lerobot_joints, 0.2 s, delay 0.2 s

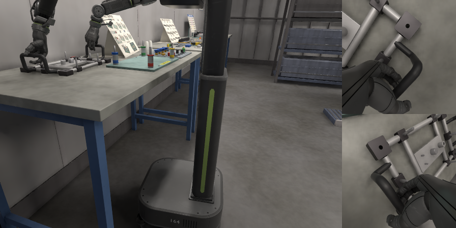R joints 73 40 -93 71 79 -55 -65, 612 -265 927, 32 -48 -81, 4 87 -50, 27, tips 13 19 104, 20 58 105, 5 59 105, -8 34 56, -18 33 50. L joints 83 7 -124 44 86 -68 -55, 629 204 929, 20 85 -49, 2 50 87, 28, tips 13 -20 105, 20 -60 105, 5 -60 105, -8 -34 56, -18 -32 50. Torso joints 832. Base. Camera -111 963 1071, 18 -90 -39, -98 -20 3
{"right_j1.pos": 72.9, "right_j2.pos": 40.3, "right_j3.pos": -92.8, "right_j4.pos": 71.4, "right_j5.pos": 79.1, "right_j6.pos": -54.8, "right_j7.pos": -64.8, "right_grip.pos": 33, "right_thumb_x.pos": 12.6, "right_thumb_y.pos": 19.1, "right_thumb_z.pos": 104.4, "right_index_x.pos": 19.5, "right_index_y.pos": 58.1, "right_index_z.pos": 105.5, "right_middle_x.pos": 5.2, "right_middle_y.pos": 58.6, "right_middle_z.pos": 105.5, "right_ring_x.pos": -8.0, "right_ring_y.pos": 33.5, "right_ring_z.pos": 55.8, "right_little_x.pos": -17.8, "right_little_y.pos": 32.8, "right_little_z.pos": 50.3, "left_j1.pos": 82.5, "left_j2.pos": 6.9, "left_j3.pos": -123.9, "left_j4.pos": 43.8, "left_j5.pos": 86.1, "left_j6.pos": -68.1, "left_j7.pos": -55.1, "left_grip.pos": 34, "left_thumb_x.pos": 12.7, "left_thumb_y.pos": -19.9, "left_thumb_z.pos": 104.5, "left_index_x.pos": 19.5, "left_index_y.pos": -60.0, "left_index_z.pos": 105.0, "left_middle_x.pos": 5.3, "left_middle_y.pos": -60.3, "left_middle_z.pos": 104.8, "left_ring_x.pos": -8.3, "left_ring_y.pos": -33.6, "left_ring_z.pos": 55.6, "left_little_x.pos": -18.2, "left_little_y.pos": -32.4, "left_little_z.pos": 50.0, "t1.pos": 831.5, "forward.pos": 0.0, "left.pos": 0.0, "turn_left.pos": 0.0}

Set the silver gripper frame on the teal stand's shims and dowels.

{"right_j1.pos": 72.4, "right_j2.pos": 40.0, "right_j3.pos": -92.7, "right_j4.pos": 70.2, "right_j5.pos": 79.3, "right_j6.pos": -54.3, "right_j7.pos": -65.8, "right_grip.pos": 16, "right_thumb_x.pos": 12.7, "right_thumb_y.pos": 25.4, "right_thumb_z.pos": 104.4, "right_index_x.pos": 19.5, "right_index_y.pos": 49.4, "right_index_z.pos": 105.5, "right_middle_x.pos": 5.2, "right_middle_y.pos": 49.4, "right_middle_z.pos": 105.5, "right_ring_x.pos": -8.0, "right_ring_y.pos": 33.5, "right_ring_z.pos": 55.8, "right_little_x.pos": -17.5, "right_little_y.pos": 33.6, "right_little_z.pos": 49.9, "left_j1.pos": 82.1, "left_j2.pos": 7.1, "left_j3.pos": -123.8, "left_j4.pos": 43.2, "left_j5.pos": 85.9, "left_j6.pos": -67.6, "left_j7.pos": -55.7, "left_grip.pos": 20, "left_thumb_x.pos": 12.8, "left_thumb_y.pos": -26.0, "left_thumb_z.pos": 104.6, "left_index_x.pos": 19.5, "left_index_y.pos": -53.4, "left_index_z.pos": 105.0, "left_middle_x.pos": 5.3, "left_middle_y.pos": -53.7, "left_middle_z.pos": 104.8, "left_ring_x.pos": -8.3, "left_ring_y.pos": -33.6, "left_ring_z.pos": 55.5, "left_little_x.pos": -18.1, "left_little_y.pos": -32.5, "left_little_z.pos": 50.5, "t1.pos": 831.5, "forward.pos": -0.1, "left.pos": -0.1, "turn_left.pos": 0.0}
